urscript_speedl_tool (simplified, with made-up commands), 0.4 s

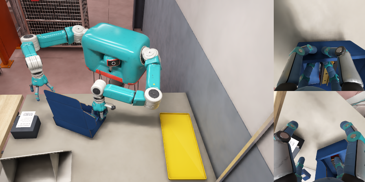R -501 902 881, -2 100 -2, 99 2 -11, 116, tips 0 -65 124, 65 0 124, 0 64 124, -64 0 124. L -153 977 764, -1 99 -15, 40 -13 -91, 15, tips 0 16 122, 17 0 123, 0 -13 123, -13 0 122. Base. Camera 1061, 5 70 72, 100 -7 0

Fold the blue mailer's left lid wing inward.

right: speedl(in_tool([0.019, 0.041, 0.008, 0.02, -0.04, -0.22]), a=5)
right: rq_move(46)
right: set_thumb([0.000, 0.013, -0.001])
right: set_index([-0.014, 0.000, 0.000])
right: set_middle([0.000, -0.015, 0.000])
right: set_ring([0.015, 0.000, 0.000])
left: speedl(in_tool([0.016, 0.024, -0.055, -0.02, 0.06, -0.02]), a=5)
left: rq_move(175)
left: set_thumb([0.000, 0.031, 0.003])
left: set_index([0.033, 0.000, 0.001])
left: set_middle([0.000, -0.037, 0.000])
left: set_ring([-0.036, 0.000, 0.003])
set_base([0.000, 0.000, 0.000])
